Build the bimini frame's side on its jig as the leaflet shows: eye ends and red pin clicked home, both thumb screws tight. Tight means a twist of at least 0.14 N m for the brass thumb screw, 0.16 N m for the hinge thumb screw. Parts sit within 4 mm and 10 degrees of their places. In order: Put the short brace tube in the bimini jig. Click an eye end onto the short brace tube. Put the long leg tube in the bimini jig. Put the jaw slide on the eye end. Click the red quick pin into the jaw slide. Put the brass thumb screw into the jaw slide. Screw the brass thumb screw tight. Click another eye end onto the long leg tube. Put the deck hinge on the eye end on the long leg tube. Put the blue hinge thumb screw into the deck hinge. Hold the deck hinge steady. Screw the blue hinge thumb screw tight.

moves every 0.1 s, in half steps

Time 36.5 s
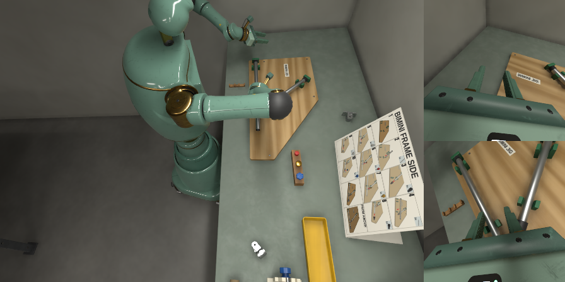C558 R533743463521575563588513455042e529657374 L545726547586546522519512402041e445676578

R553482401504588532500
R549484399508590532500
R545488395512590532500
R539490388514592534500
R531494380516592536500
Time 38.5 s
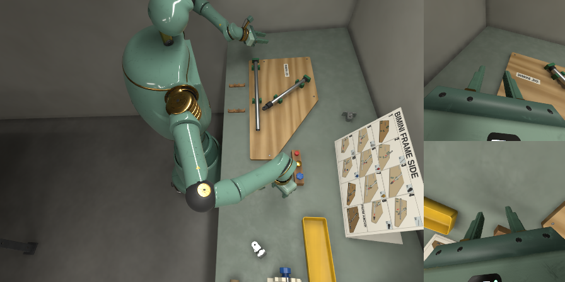C558 R532745331503600496448505585047e469667308 L545726546586546522519512402041e445675578

R449502381498590516500e448518493
R447500383500590514500
R441500385502592514500
R437498389504592514500
R439494395508592514500e472504500
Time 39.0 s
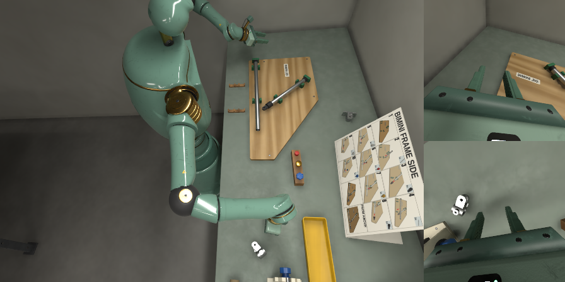C558 R517744301488599504530500595047e456670306 L545726546586546522519512403041e445676578

R445492403510588514500e484504500
R455492421510574512500
R463494442508558512500
R472496460504540508500
R482498474502524506500
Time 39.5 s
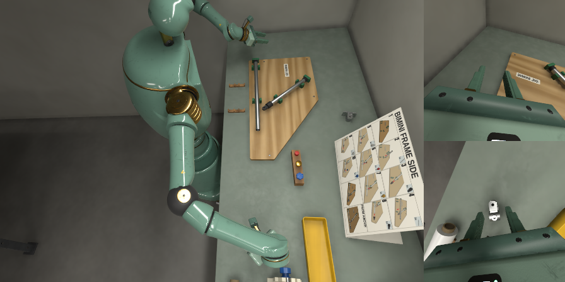C558 R507743284485597520577499564047e455670306 L545726546586546522519512403041e445676578

hold
R498500498
R500500500498500500500
hold
R500498500500500500500
hold
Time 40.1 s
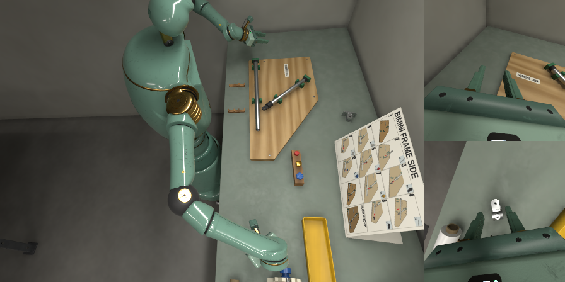C558 R507743283484597520579500562047e455670306 L545726546586546522519512403041e445676578

hold
hold
R498522502500502500494
R498544504500502500493
R498550506500502500500
R496546506
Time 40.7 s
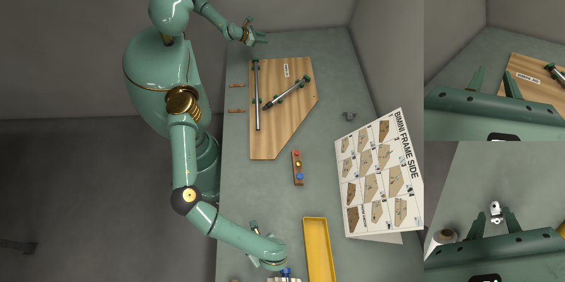C558 R507750284484597521579500561040e458670306 L545726546586546522519512403041e445676578

R496534504
R498520502e504508502
R498510502
hold
hold
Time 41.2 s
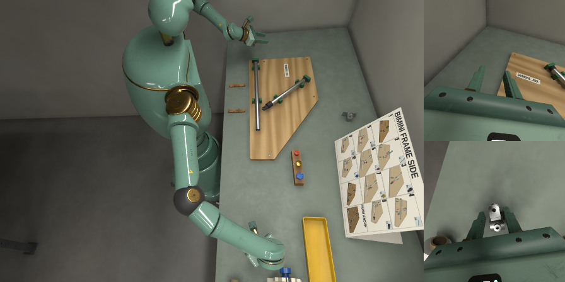C558 R506756285484597521579500561040e459671306 L545726546586546522519512403041e446675578

R500498500500500500460
hold
hold
hold
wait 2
R502476504500496498500
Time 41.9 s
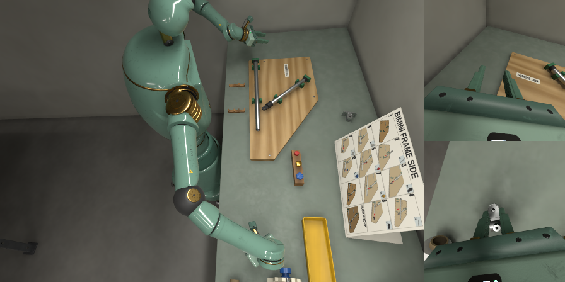C558 R506756285484597521579500561022e459671306 L545726546586546522519512403041e446675578

R508452514502486496500
R519450544504456486500
R533462574506422476500
R537468590506402472500e470512502
R537472596506396470500e478518502
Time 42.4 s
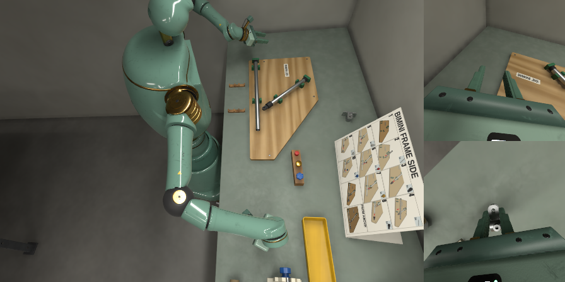C558 R512745298490598517538488592022e450672306 L545726546586546522519512403041e445676578

R537476602504394470500e490516502
R535480606502394472500e500514502
R537486612498392474500e512508500
R535492612496392474500e524504500
R531494612494392476500e536498500
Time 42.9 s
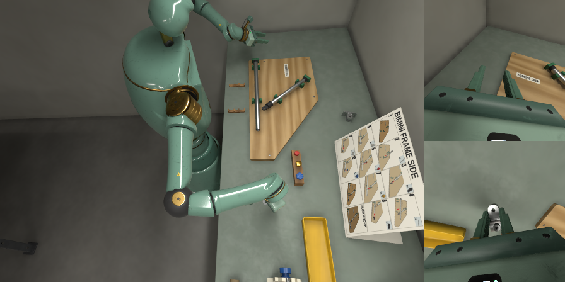C558 R522741327501599511440491579022e451675306 L545726546586546522519512403041e445676578

R527496612492392478500e546484499
R521502616488392478500e562472501
R519504620486392480500
R513506620484392482500
R509510620484392484500
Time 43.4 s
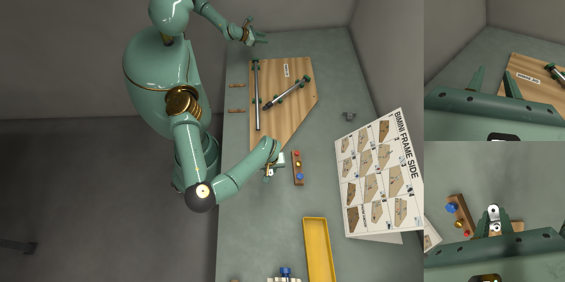C558 R528742358511599505401512490022e470668308 L545726546586546522519512403041e445676578

R505516624482392486500
R503520626478392486500
R497522626476396486500
R493522620476404488500
R493520604478418492500
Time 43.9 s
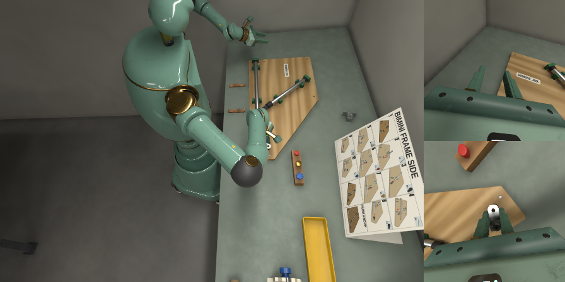C558 R528747391522598499456509411022e505665326 L545726546586546522519512403041e446676578

R497518582482434494500
R499514556488454496500
R498508534492472498500
R500502516496486500500
hold
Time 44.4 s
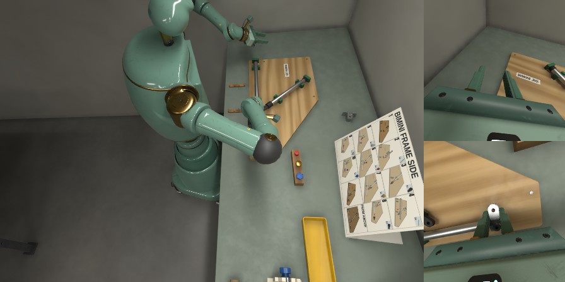C558 R527750405526597498493499400022e518666341 L545726546586546522519512403041e446676578

hold
hold
hold
R500502510500500498500
R502506520500498498500
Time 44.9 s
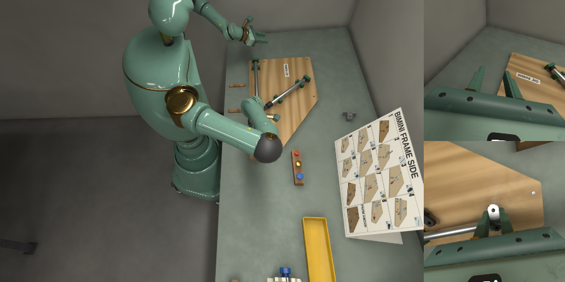C558 R527751407526597498494499400022e518666342 L545726546586546522519512403041e445676578

R502506524
R502504520
R500502516
R500500516
R500498516
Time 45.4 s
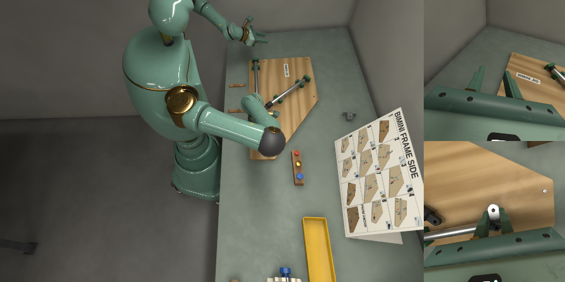C558 R528752412526597498494499400022e521667348 L545726546586546522519512403041e445676578

R502498512
R500498506
R500498502
hold
hold
R502500520
